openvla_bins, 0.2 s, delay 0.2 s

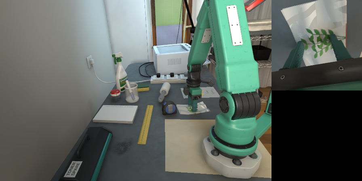R 300 84 889, 9 90 42, 3 42 -91, 57. Camera 490, -9 -90 -42

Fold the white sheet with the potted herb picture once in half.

127 123 125 128 128 128 132
